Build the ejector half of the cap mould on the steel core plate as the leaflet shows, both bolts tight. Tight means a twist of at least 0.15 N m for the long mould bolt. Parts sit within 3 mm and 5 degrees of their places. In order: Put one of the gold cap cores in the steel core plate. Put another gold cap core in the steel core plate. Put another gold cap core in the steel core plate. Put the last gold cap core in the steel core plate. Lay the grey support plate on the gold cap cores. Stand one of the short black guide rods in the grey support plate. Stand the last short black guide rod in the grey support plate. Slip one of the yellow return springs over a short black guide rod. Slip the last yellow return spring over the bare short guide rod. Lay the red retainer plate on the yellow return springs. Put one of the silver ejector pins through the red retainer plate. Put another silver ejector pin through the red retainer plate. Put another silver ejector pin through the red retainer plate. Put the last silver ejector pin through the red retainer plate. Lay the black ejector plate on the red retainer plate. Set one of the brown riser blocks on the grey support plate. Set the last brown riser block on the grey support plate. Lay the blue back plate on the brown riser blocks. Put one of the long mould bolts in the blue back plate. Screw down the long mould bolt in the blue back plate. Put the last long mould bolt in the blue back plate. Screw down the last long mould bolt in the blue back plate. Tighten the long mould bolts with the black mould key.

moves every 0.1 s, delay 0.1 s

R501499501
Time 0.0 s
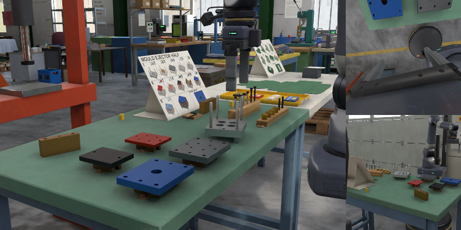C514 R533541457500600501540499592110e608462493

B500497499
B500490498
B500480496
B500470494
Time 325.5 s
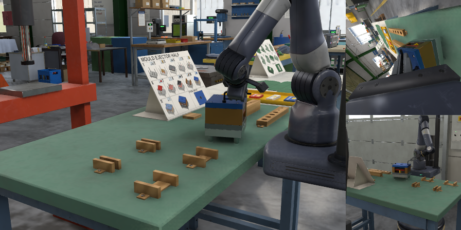C514 R556562554535549580474587458005e583463522

R497500493500512501500
R497500495500509501500
R498500496500506501500
hold
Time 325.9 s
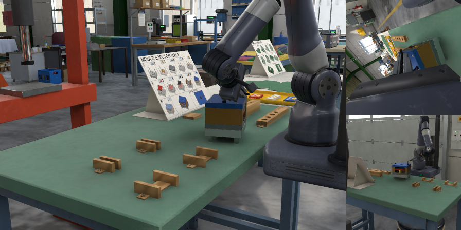C514 R555562552546549574468587462005e577465522

R500500499
R502500501500496501500
R503500503500491501500
R503500503500492501500
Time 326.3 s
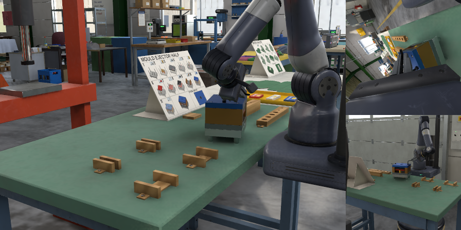C514 R555563552544549575469587461005e577465522

hold
hold
hold
R501491501498501500500
R503484502497502501500
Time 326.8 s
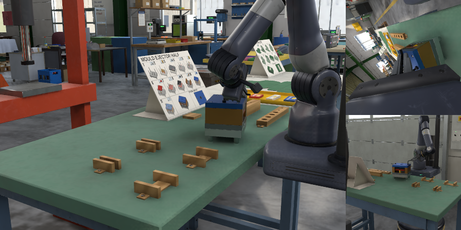C514 R555563553540549577470587460005e580464522

R508485507494507505500
R511490511490513508500
R510495512487517511500
R507499512487518513500
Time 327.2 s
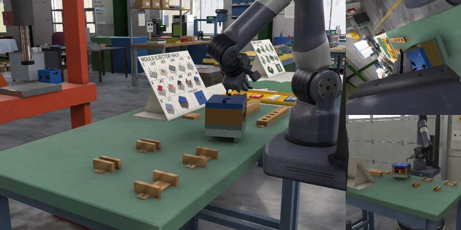C514 R558557555544559568460580456005e591461527

R502502512488518514500
R498503512489518515500
R492504514490518516500
R488505516491518516500
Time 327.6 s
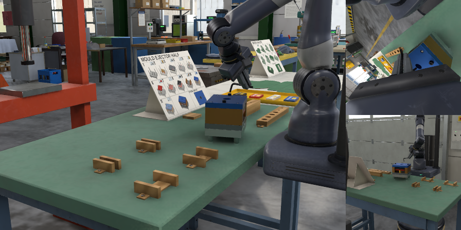C514 R559558561545579542433561457005e601460530

R484506518492518516500
R479506520493518517500
R475506524495518518500
R473506528496518519500
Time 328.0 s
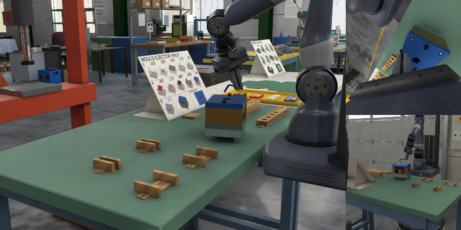C514 R553560569532592521411537473005e601460531

R471506533497518519500
R470507537499518519500
R469509541500517518500
R469510544501517518500
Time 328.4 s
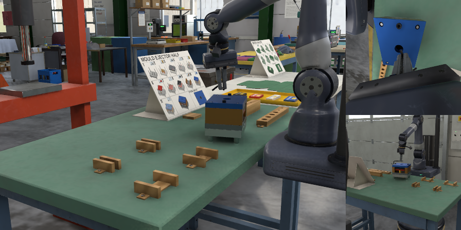C514 R540563583509599511400509498005e596461536

R472512546502516517500
R474513547503516517500
R476515548504515516500
R478517548505514514500
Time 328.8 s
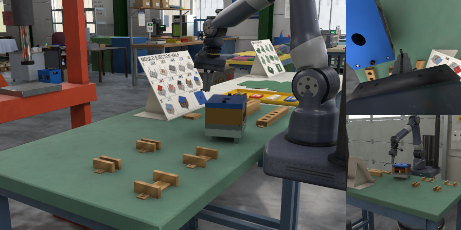C514 R528568603486598513404483523005e588464546

R480521548505513513500
R483523547505512512500
R487528544506511511500
R489533541506511510500
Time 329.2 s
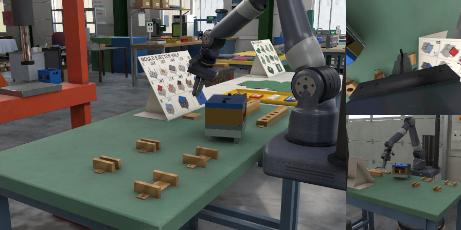C514 R520577624471593524415464539005e580469560

R491539533505509508500
R494542524503506506500
R497536513502503504500
R499526504
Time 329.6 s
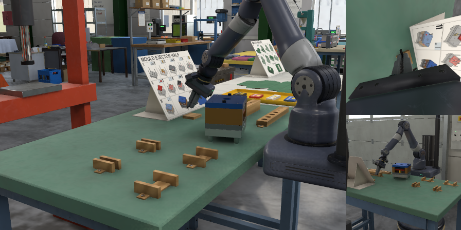C514 R517593639464587534426451547005e573479574

R500513499
hold
hold
R501500499
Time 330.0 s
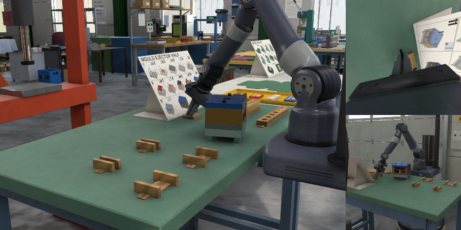C514 R516601641463586535428450547005e570483578

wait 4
R500499499
hold
hold
R501499499
hold
hold
R500503500
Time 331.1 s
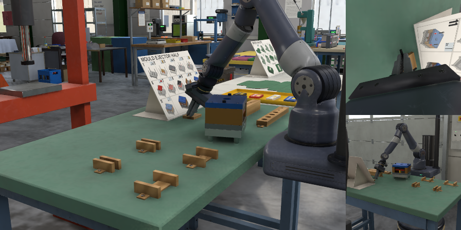C514 R516601640463586535427450547005e570483578

R500505500501501500500
R500505500
R501504499
hold
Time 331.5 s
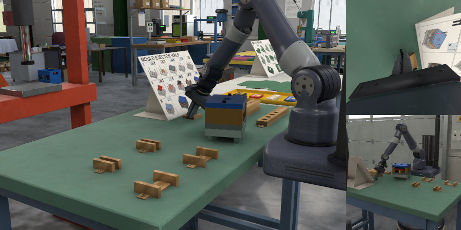C514 R516603641464586536428450547005e569484578

R501501500
hold
hold
R500499499
hold
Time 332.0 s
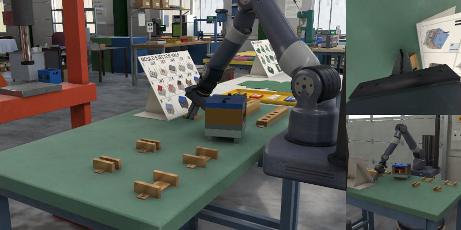C514 R516603641464586536428450547005e569484579

hold
R501499500500500500514
R501499500500500500505
hold
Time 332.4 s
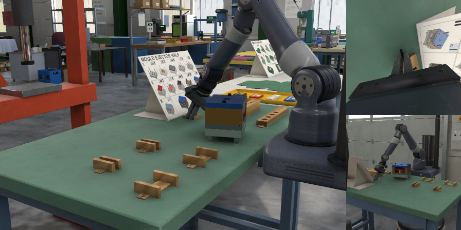C514 R516603640464586536428450547010e569484579

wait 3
R501499499
R503494497
R505487495500500500540
R504476496500500500540
R502467498500500500540
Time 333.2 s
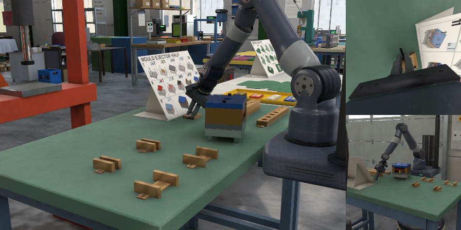C514 R517601640464586536428450547014e570482577

R501458500500500500537
R501450500
R501448500
R501451500
